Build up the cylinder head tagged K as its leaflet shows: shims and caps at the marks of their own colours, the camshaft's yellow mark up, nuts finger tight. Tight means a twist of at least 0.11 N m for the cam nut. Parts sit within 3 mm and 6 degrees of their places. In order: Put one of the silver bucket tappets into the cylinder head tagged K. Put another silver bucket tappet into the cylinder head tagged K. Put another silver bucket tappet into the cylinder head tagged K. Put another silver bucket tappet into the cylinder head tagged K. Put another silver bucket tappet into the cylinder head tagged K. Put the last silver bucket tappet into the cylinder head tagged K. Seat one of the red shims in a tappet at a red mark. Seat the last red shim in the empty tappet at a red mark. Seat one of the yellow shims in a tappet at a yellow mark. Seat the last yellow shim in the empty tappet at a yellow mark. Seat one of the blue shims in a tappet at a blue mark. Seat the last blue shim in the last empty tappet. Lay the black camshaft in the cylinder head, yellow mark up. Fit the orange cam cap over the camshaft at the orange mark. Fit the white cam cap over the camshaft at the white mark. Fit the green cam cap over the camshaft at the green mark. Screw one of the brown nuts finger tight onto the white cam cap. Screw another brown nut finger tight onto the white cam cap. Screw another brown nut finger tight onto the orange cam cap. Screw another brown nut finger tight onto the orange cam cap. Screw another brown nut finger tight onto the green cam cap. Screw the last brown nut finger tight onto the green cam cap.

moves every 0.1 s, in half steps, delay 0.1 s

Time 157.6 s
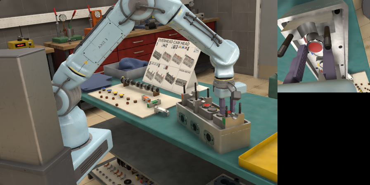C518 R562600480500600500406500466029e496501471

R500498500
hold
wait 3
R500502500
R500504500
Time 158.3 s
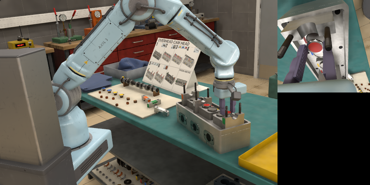C518 R562600480500600500406500466029e496501471

R501504498
R501504498
R501506498
R501506498
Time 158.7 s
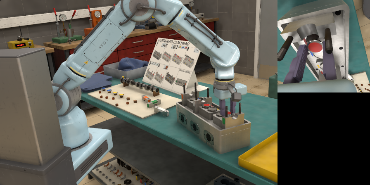C518 R562601480500600500406500466029e497502471

R501506498
R501508498
R500508500
R500506500
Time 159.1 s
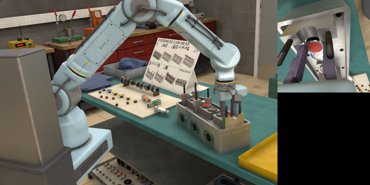C518 R562603479500600500406500466029e498502471

R500506500
hold
R500504500
hold
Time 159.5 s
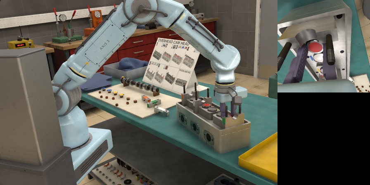C518 R562604479500600500406500466029e498503471

hold
hold
R500500500500498500514
R500500500500498500507
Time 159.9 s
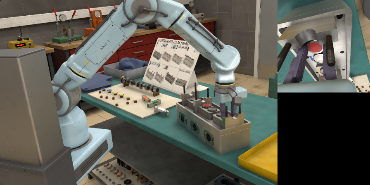C518 R562604479500600500406500465031e498503471

R499500502500500500500
hold
R498500499
hold
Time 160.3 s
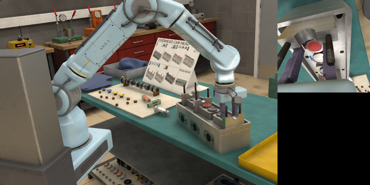C518 R562604480500600500406500465036e498503471

R498494499
R499488502
R500488500
R500492500
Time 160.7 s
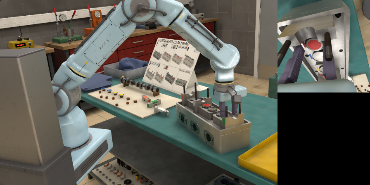C518 R562602479500600500406500465036e497502471

hold
R500500500
hold
R500494500500500500504
R500482500
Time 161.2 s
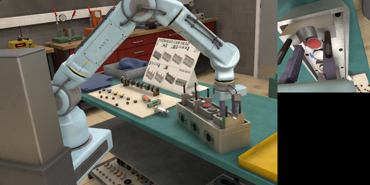C518 R562601479500600500406500465036e497502471

R500464500
R500446497
R497428503
R491416514
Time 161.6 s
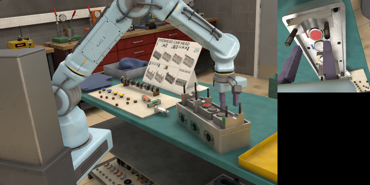C518 R562590479500600500406500466040e492497471

R478428536
R459456562
R447482583
R443496585
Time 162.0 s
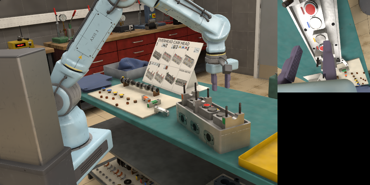C518 R554579491500600500406500465040e484489477

R441500587e469476531
R443500585e471480528
R441500587
R441502587
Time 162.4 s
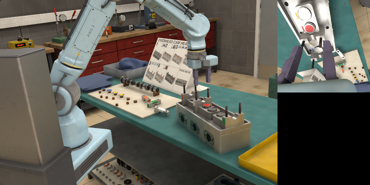C518 R541580510500600500406500465040e477485485

R443500585
R446500585
R443500588
R443502585
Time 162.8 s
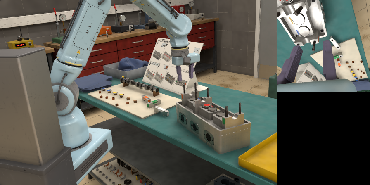C518 R529580529500600500406500465040e472482493

R442504582
R440506585
R441508584
R440510585
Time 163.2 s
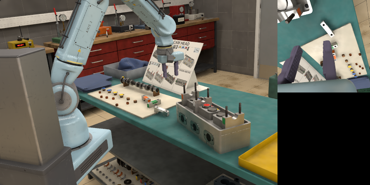C518 R516581548500600500406500465040e469482501

R440514582
R440516582
R440518582
R441520581
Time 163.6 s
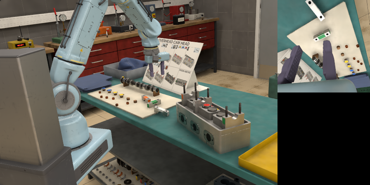C518 R503584566500600500406500465040e467484511

R438522578
R438522578
R439520580
R437520583
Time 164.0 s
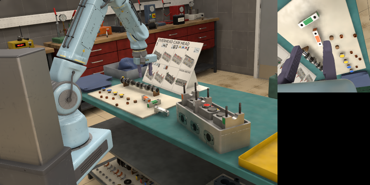C518 R489589583500600500406500465040e465488523

R437522583
R439522580
R440522582
R440522582
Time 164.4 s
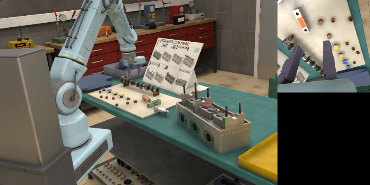C518 R476594601500600500406500465040e461494537

R441526578e484540560
R442532579e485546563
R447546573
R456562562
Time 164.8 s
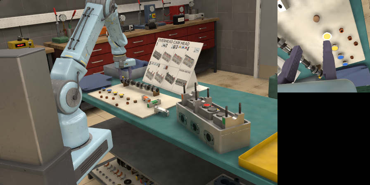C518 R463601618500600500406500465040e458504551

R469568547
R482564532
R488556518
R494540511
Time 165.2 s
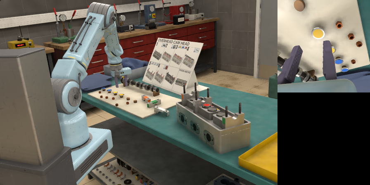C518 R458615626500600500406500465040e456515560

R496524505
R499510502
hold
hold
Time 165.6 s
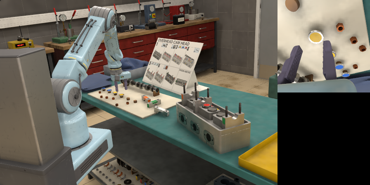C518 R458618626500600500406500465040e456517562

R500504500
R498510499
R498516499
R498520499
R498522499
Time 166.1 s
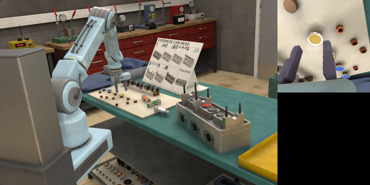C518 R458620626500600500406500465040e456518563

R498522499
R502516501501500498500
R502512501
hold
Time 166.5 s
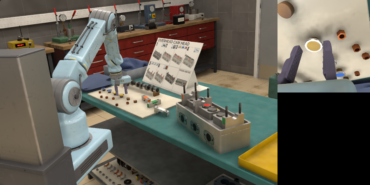C518 R458624626500600500406500465040e456520564

hold
R500500500500500500460
hold
hold
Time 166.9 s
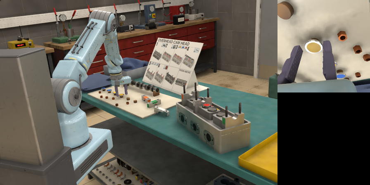C518 R457625626500600500406500465032e456520564

hold
hold
hold
R500492500
R500482500
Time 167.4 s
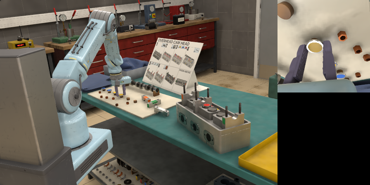C518 R457625626500600500406500465029e456520564

R501470498
R503462497
R508452491
R514448480
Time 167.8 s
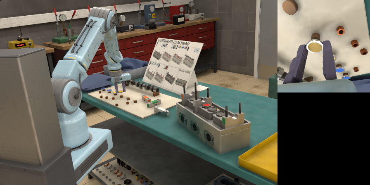C518 R458618626500600500406501465029e456515561

R525450466
R537454452
R546462442
R551468435
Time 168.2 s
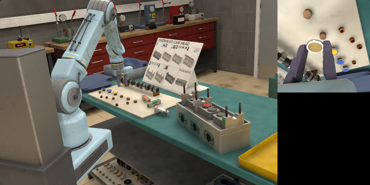C518 R464607617500600501406501466029e459505551

R552470434
R552470434
R551472435
R552472434
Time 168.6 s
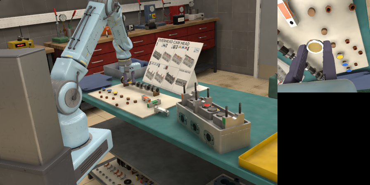C518 R474602605500600501406501465029e463499542

R551472436
R549472437
R549472437
R549470434499500502500
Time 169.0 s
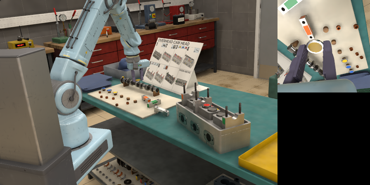C518 R487595589500600501406501465029e467491527

R549470434
R552472434
R551474436
R552476434
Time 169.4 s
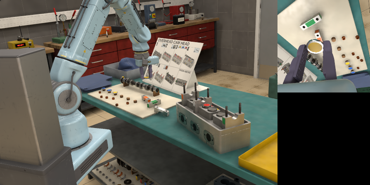C518 R497589575500600500406500465029e468486516

R553476432e510488451
R553480432
R554482431
R553486432
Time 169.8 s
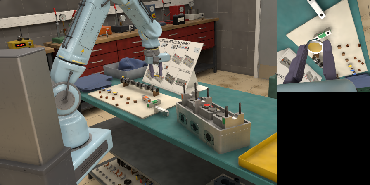C518 R509584560500600500406500465029e470484506

R556488429
R553490430
R554492431
R556494429
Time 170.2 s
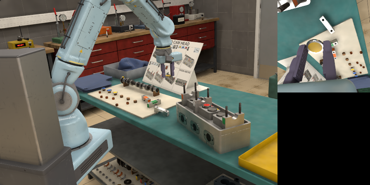C518 R521581544500600500406500465029e472483498

R554498431
R553500432
R553500432
R554502431
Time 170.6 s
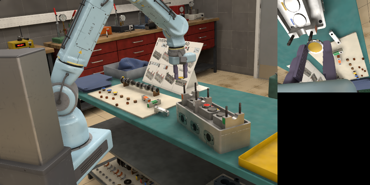C518 R533581529500600500406500465029e476485492

R554502431
R553500432
R553500430
R552506431
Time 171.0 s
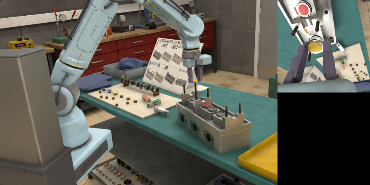C518 R544581514500600500406500465029e481488486

R547526440
R537546455
R520556475
R508556491
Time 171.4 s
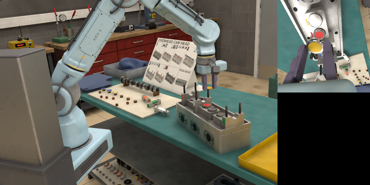C518 R553588503499600500406499465029e489493481

R501550498
R499544502
R499530502
R500520500
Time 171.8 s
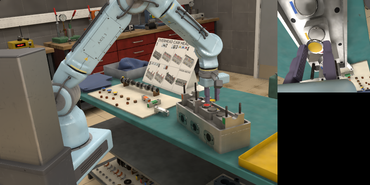C518 R554598502500600500406500465029e493497482

R500510500
hold
hold
hold
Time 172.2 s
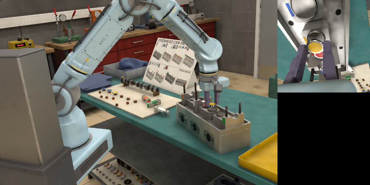C518 R554600502500600500406500465029e494498482

hold
R498502499
R500504497
R501504498
R500506500
R498508499
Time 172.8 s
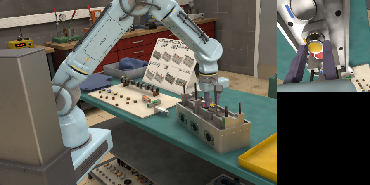C518 R554601502500600500406500466029e494498482

R500508497
R501508498e504504493
R500508500
R500506500
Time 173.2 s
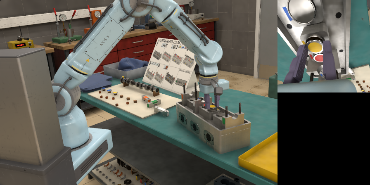C518 R554603502500600500406500465029e495499481

R500504500
R500504500
R500504500
hold
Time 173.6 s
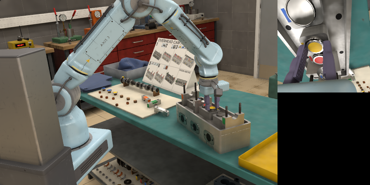C518 R554604502500600500406500465029e496499481

hold
R500500500500500500514
R500500500500500500507
hold
hold
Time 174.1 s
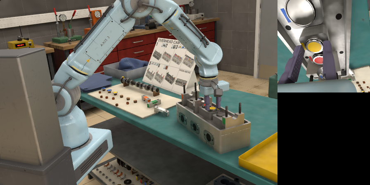C518 R554604502500600500406500465036e495499481

R498500499
hold
R497494500
R499486502
R500486500
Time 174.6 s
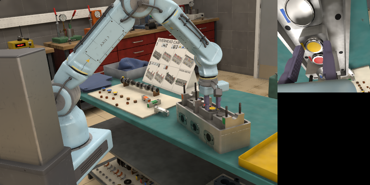C518 R553603502500600500406500465036e495498481

hold
R500500500
hold
hold
R500488500500500500504
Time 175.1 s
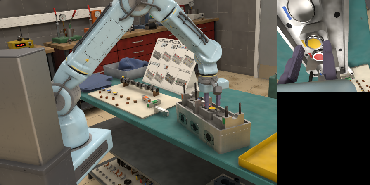C518 R553602502500600500406500465036e494498481

R500474500
R500456500
R500440500
R496426505
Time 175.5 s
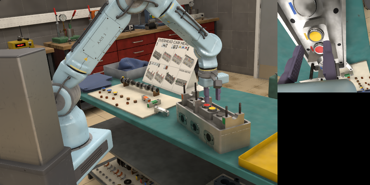C518 R553593502500600500406500465036e490494480

R489420514
R470440540
R451466566
R442488579
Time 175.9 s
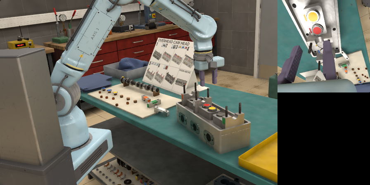C518 R547580510500600500406500465040e481488484

R442500577
R442502577
R439502580
R437500583
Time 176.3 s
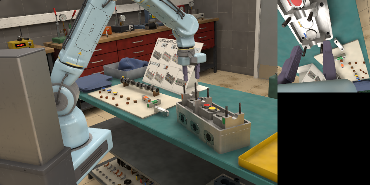C518 R534580527500600500406500465040e475484492

R437502583
R438502581
R439504577
R438506578
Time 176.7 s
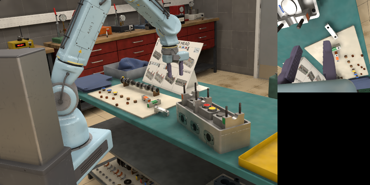C518 R521580544500600500406500466040e471483499

R438508581
R440510582
R442512579
R441512578
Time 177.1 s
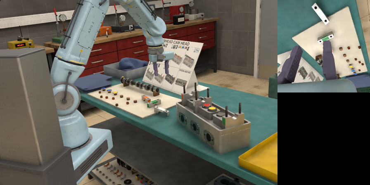C518 R507582562500600500406500466040e468484509

R438514578e496512543
R439516577e497514544
R439518577e495518550
R438520578
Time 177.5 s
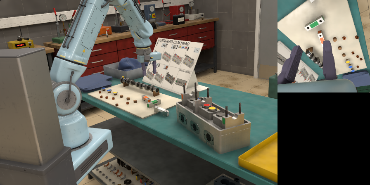C518 R494586579500600500406500466040e467487519

R439520577
R438520578
R438520578
R438520578
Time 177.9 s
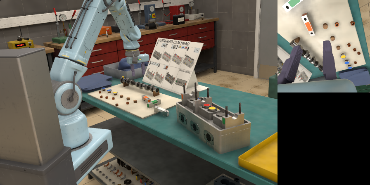C518 R480590596500600500406500465040e464492531

R438520578
R439518577
R438518578
R438520576
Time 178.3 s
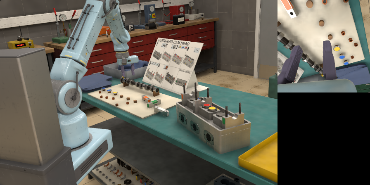C518 R467594613500600500406500466040e459499545

R438522576
R443528572
R446540572
R453554563
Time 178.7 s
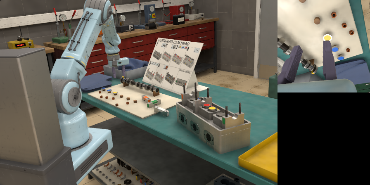C518 R454601629500600500406500466040e453510558

R462564552
R475564536
R487558523
R494544513
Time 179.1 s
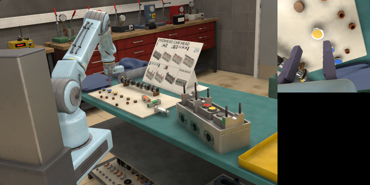C518 R448614638500600500406500465040e450522567

R495534506
R497516503
hold
hold
